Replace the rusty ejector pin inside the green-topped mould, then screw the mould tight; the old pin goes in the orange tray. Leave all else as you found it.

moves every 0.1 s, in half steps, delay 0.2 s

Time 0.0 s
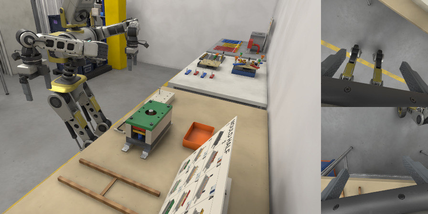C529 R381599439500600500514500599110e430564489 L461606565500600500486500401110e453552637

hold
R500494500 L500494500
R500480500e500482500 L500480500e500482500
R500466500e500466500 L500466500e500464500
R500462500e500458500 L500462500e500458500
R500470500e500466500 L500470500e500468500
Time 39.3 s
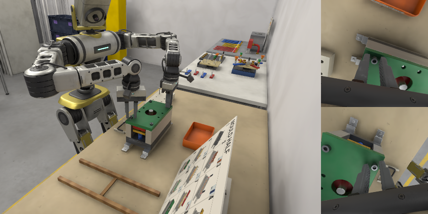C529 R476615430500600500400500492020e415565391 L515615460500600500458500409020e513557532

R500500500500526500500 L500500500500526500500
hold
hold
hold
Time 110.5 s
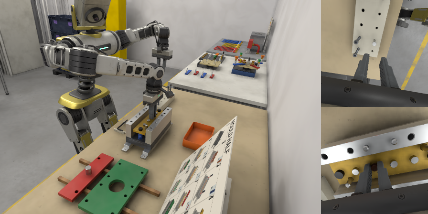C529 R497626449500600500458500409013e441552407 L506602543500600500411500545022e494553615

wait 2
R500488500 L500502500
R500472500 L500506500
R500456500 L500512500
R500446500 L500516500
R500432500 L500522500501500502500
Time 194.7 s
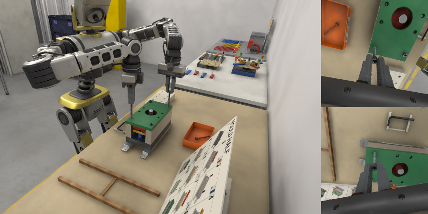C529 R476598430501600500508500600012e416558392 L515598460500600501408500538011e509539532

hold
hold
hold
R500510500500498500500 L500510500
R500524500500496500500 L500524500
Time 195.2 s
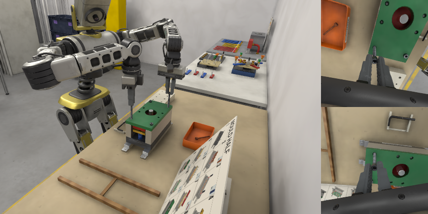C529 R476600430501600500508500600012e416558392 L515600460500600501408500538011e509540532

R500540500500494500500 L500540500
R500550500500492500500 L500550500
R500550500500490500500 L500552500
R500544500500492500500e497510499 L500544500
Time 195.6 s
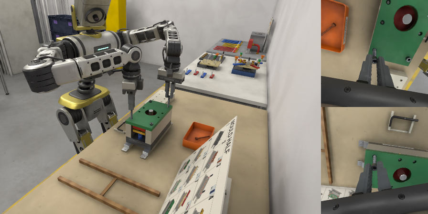C529 R476606430501600500505500600012e416561391 L515606460500600501408500538011e510542532

R500534500e496506498 L500534500
R498522501 L500522500
R500512500 L500512500
hold
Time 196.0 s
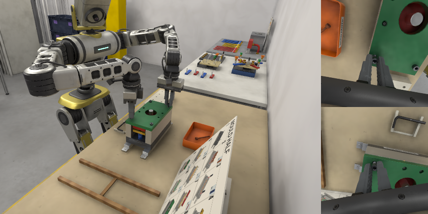C529 R476615430500600500500500600012e415564391 L515615460500600501408500538011e511546531

hold
R500502500500550500500 L500502500500550500500
R500502500500600500500 L500502500500600500500
R500502500502620499500 L500502500500620500500
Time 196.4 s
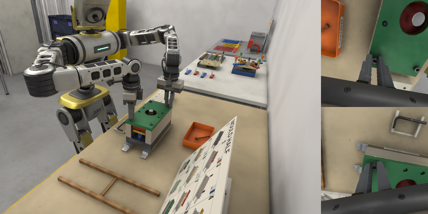C529 R476615430501600499504501600012e415564391 L515615460500600501409500542011e511547531

R501502502502620499500 L500502500500622500500
R501502502502622499500 L500502500501622502500
R501502502502622499500e503496501 L500502500501620502500
R501502502502622499500 L500502500500620500500
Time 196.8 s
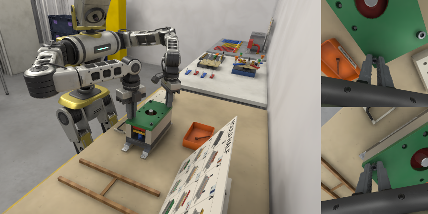C529 R476615430500600499579500562012e415565391 L515615460501600501474500597011e512550531

R501502502502622499500 L500502500498622501500
R501502502502622499500 L500502500501622502500e501504502
R501502502502622499500 L498502501500620500500
R503502501502622499500 L500502500500620500500
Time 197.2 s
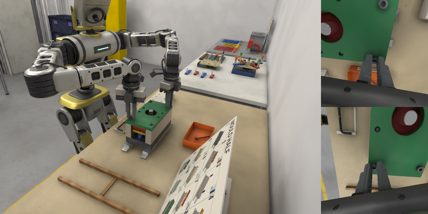C529 R475615430500600499597500477012e415565391 L515615460500600500559500581011e513553532

R503502501502622499500 L500502500501622502500
R503502501501624497500e500496500 L501502502501622502500
R503502501501624497500 L501502502500620500500
R503502501502622499500 L501502502500620500500
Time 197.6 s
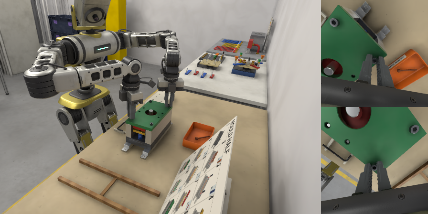C529 R475615430500600500543500410012e415565391 L515616460500600500600500504011e513554532

R503502501500622500500 L501502502501620502500
R503502501500622500500 L501502502500620500500
R503502501500622500500e503498501 L501502502500620500500
R503502501500622500500 L501502502500622500500
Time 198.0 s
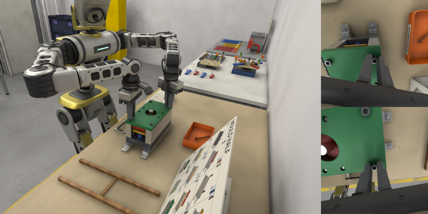C529 R475615430500600500456500410012e415565391 L515616460500600500566500425011e513556532

R502502499500622500500 L501502502500622500500
R502502499500622500500 L501502502502620499500
R502502499500624500500e499496498 L501502502502620499500
R502502499500624500500 L501502502502620499500
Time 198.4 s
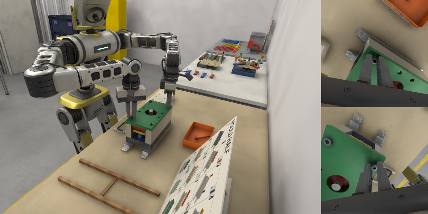C529 R475615430500600500403500478012e415565391 L515616460500600499482499402011e514557533

R502502499500614500514 L501502502500612500514
R502502499500572500508 L501502502500572500509
R500502500500528500500
R500500500 L499500498502504499500
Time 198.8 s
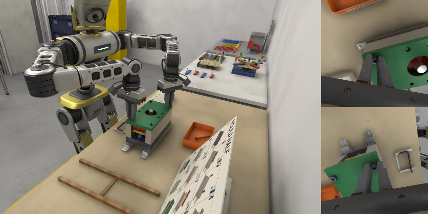C529 R476616430500600500418500557026e415564391 L515616460500600499416500446024e514559533

R500500500500492500500 L499500498502492499500
R500500500500450500500 L502500499500450500500
R500500500500406500500 L502500499500404500500e498488501
R500500500500384500500 L500500500500384500500
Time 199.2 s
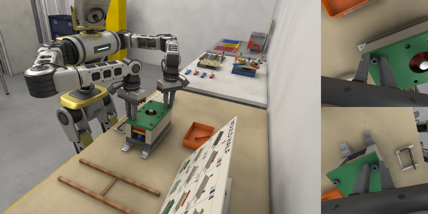C529 R476616430500600500417500556020e415565391 L515616460500600500416500445020e514559532

R500500500500380500500e496494498 L499498498500380500500
R500500500500380500500 L500500500500378500500
R500498500500378500500 L500500500500378500500
R500500500500378500500 L498500501498380501500
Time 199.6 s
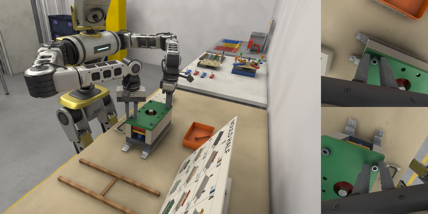C529 R476616430500600500403500476020e415565391 L515616460500600500486500401020e513557532

R500500500500380500500 L500500500500380500500
R500500500500380500500 L500500500500380500500
R500500500500378500500 L500500500500380500500
R500500500500378500500e496496498 L500500500500378500500
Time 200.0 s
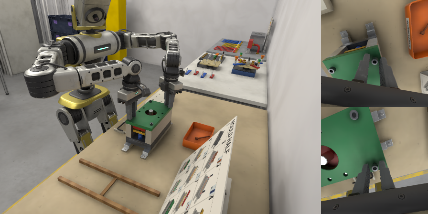C529 R476616430500600500459500409020e415565391 L515616460500600500569501427020e513556532

R500500500500380500500 L502500499500378500500
R500500500500380500500 L500500500500380500500
R500500500500380500500 L500500500500380500500
R500500500500380500500 L500500500500380500500
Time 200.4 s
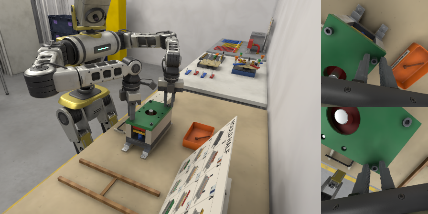C529 R476616430500600500545500411020e415565391 L515616460500600500600500508020e513555532

R500500500500378500500e500496500 L500500500500380500500e497484499
R500500500500378500500 L500500500500378500500
R500500500500380500500 L500498500502378499500
R500502500500380500500 L500500500500380500500
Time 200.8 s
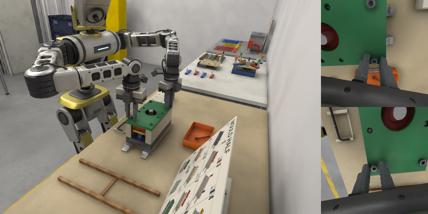C529 R476616430500600500598500480020e415565391 L515616460500600500556500583020e513553532

R500500500500380500500 L500500500500380500500
R500500500498380501500 L500500500500380500500
R499500498498378501500e503494501 L500500500500380500500
R500500500500378500500 L500500500500378500500
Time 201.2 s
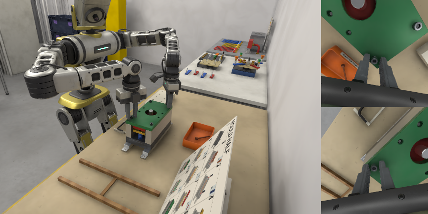C529 R476616430500600500577500564020e415565391 L515616460500600500470500596020e512550532

R500500500500388500480 L500500500500386500480
R500500500500430500500 L500500500500430500500
R500500500500474500500 L500500500500474500500
hold
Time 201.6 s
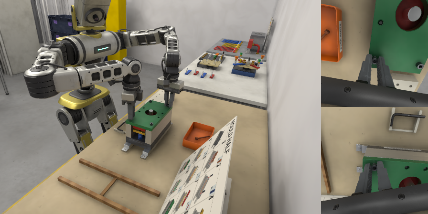C529 R476616430500600500505500600012e415565391 L515616460500600500409500542012e511548531

hold
hold
R500500500501550502500 L500500500500550500500
R500500500501600502500 L500500500500600500500
R500500500500618500500e500496500 L500500500500620500500e503506501
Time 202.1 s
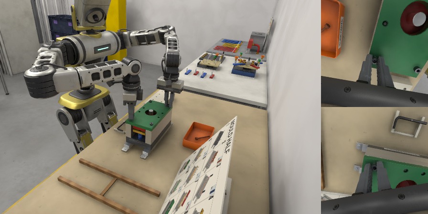C529 R476616430500600500500500600011e415565391 L515616460500600500407500538011e511548531

R500500500500620500500 L500500500500620500500
R500500500500620500500 L500500500500620500500
R501500502500620500500 L500500500500620500500
R501500502500622500500 L500500500500622500500
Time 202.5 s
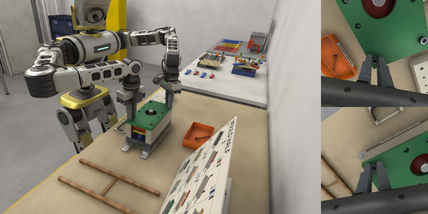C529 R476616430499600500572500569011e415565391 L515616460500600500463500593011e512550532

R501500502500622500500e499494498 L500500500500622500500
R501500502500620500500 L498500501500620500500
R501500502500620500500 L498500501500620500500
R501500502500620500500 L498500501500622500500
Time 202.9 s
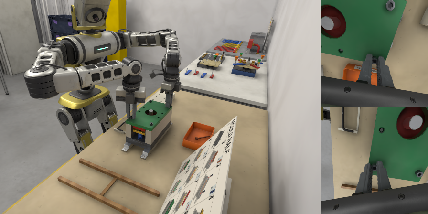C529 R475616430499600500599501487011e415565391 L515616460500600500550500587011e513553532

R501500502500620500500 L501500502500622500500
R503500501499622498500 L501500502500620500500
R503500501499622498500e500498500 L501500502500620500500
R503500501500620500500 L501500502500620500500
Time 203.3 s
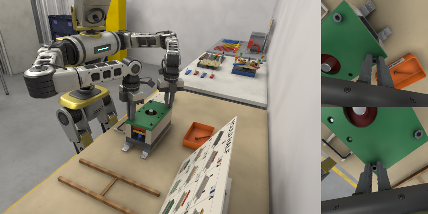C529 R475616430500600501552501415011e415565391 L515616460500600500599500515011e513555532

R503500501500620500500 L501500502500620500500
R503500501500622500500e499496498 L501500502500620500500
R502500499499622498500 L501500502500622500500
R502500499499620498500 L501500502500622500500e500500500
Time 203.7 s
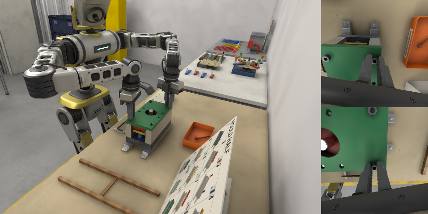C529 R475616430500600500466500406011e415565391 L515616460499600500574500433011e513557532

R502500499500620500500 L501500502499620498500
R502500499500622500500 L501500502499620498500
R502500499500622500500 L501500502500620500500
R502500499500620500500 L501500502502622499500
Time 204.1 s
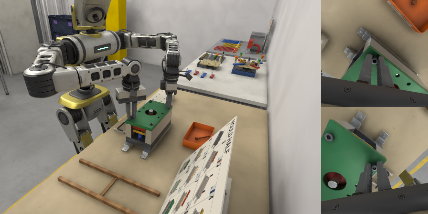C529 R475616430500600500405500468011e415564391 L515616460500600500494500400011e514557533

R502500499500612500515 L501500502502614499515
R500500500500572500509 L500500500500572500508
hold
R500500500500504500500 L500500500
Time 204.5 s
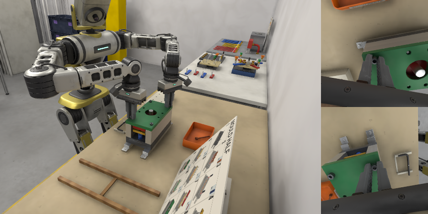C529 R476616430500600500415500552023e415565391 L515616460500600500419500441013e514559533

R500500500500492500500e499490498 L500500500502492499500
R500500500500450500500 L500500500502450499500
R500500500500404500500 L500500500500406500500
R500500500500384500500 L500500500500384500500
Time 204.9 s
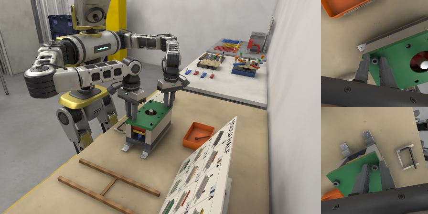C529 R476616430500600500420500560020e415564391 L515616460500600500414500449019e514559532

R500500500500380500500 L500500500500380500500e499490498
R500500500500380500500 L499500498500378500500
R500500500500380500500 L500500500500378500500
R500500500500378500500 L500500500500380500500
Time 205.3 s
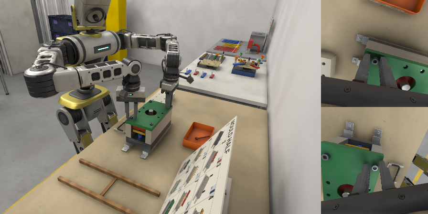C529 R476616430500600500401500486020e415565391 L515616460500600501475501403019e513558532

R500500500500378500500e500498500 L500500500499380498500
R500500500500380500500 L500500500499378498500
R500500500499380498500 L500500500500378500500
R500500500500378500500 L500500500498380501500
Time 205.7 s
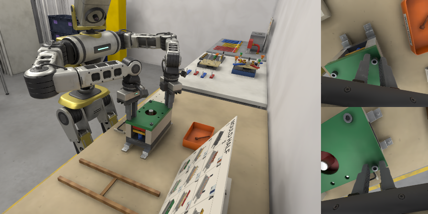C529 R476616430500600500449500414020e415565391 L515616460500600500560500420019e513557532

R500500500500378500500 L500500500500380500500
R500500500500380500500e500494500 L500500500500380500500e497486499
R500500500500380500500 L500500500500380500500
R500500500500380500500 L500498500500378500500
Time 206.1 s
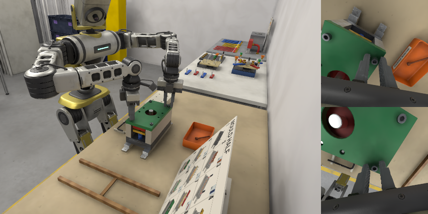C529 R476616430500600500535500406020e415565391 L515616460500600500600500497019e513556532

R500500500500380500500 L500500500500378500500
R500500500500378500500 L500500500500380500500
R500500500500378500500 L500500500500380500500
R500500500500380500500e500498500 L500500500500380500500
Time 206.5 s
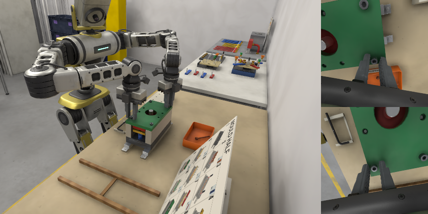C529 R476616430500600500595500469020e415565391 L515616460500600500565500576019e513553532

R500500500500380500500 L500500500500378500500
R500500500500380500500 L500500500500378500500
R500500500500378500500 L500500500500380500500
R500500500498378501500e499492498 L500500500500380500500
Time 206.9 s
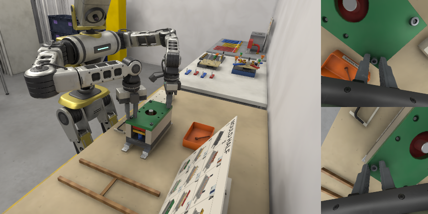C529 R476616430500600500584500555020e415565391 L515616460500600500481500598019e512551532

R500500500498388501480 L499500498500388500480e494482497
R500500500500430500500 L500500500500428500500
R500500500500474500500
hold
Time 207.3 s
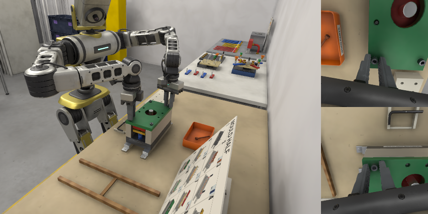C529 R476616430500600499512501599018e415564391 L515616460500600500413500549012e512548531

hold
hold
R500500500500550500500 L500500500500550500500
R500500500500600500500 L500500500500600500500
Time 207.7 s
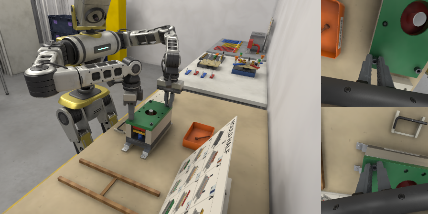C529 R476616430500600499500501600011e415564391 L515616460500600500408500538012e511548531

R500500500500620500500 L500500500500618500500
R500500500502620499500 L500500500500620500500
R499500503502620499500 L500500500500620500500
R501500502500620500500 L500500500500620500500
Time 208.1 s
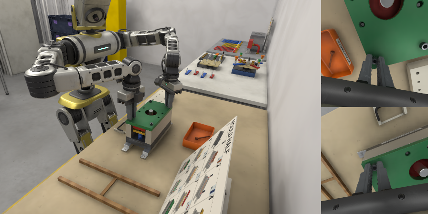C529 R476616430499600500564501577011e415565391 L515616460500600500453500588012e512550532

R501500502500620500500e499494498 L500500500500622500500
R501500502500620500500 L500500500500622500500
R501500502500622500500 L500500500500620500500
R501500502499622498500 L500500500500620500500
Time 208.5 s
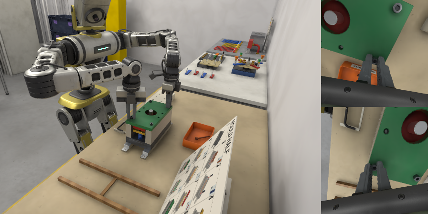C529 R475616430499600500600501499011e415565391 L515616460500600500540500592012e513553532

R501500502499620498500 L500500500500620500500
R501500502502620499500 L500500500500620500500
R503500501502620499500e497496499 L501500502500622500500e501502502
R503500501499622498500 L501500502500622500500
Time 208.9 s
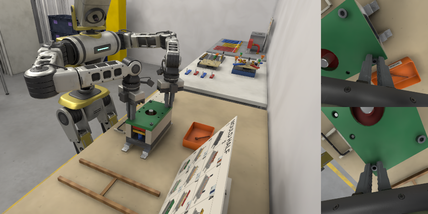C529 R475616430499600500561500421011e415565391 L515616460500600500596500527012e513555532

R503500501499622498500 L501500502500620500500
R503500501500620500500 L501500502500620500500
R503500501500620500500 L501500502500622500500
R502500499499622498500e500496500 L501500502500622500500
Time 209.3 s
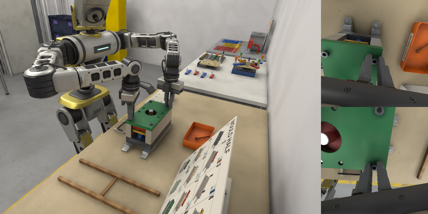C529 R475616430500600500477500403011e415565391 L515616460500600500581500441012e513556532

R502500499499622498500 L501500502500620500500
R502500499500620500500 L501500502500620500500
R502500499500620500500 L501500502500620500500
R502500499499622498500 L501500502500620500500
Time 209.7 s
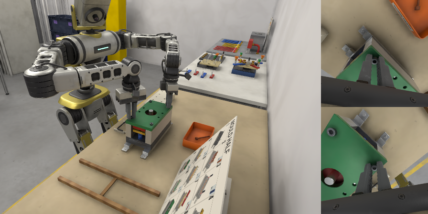C529 R475616430500600500409500458011e415565391 L515616460500600500505500400012e513558532

R502500499499622498500e499494498 L501500502500620500500
R502500499500612500514 L500500500500614500514
R500500500500572500509 L500500500500572500508
R500500500 L500500500500526500500
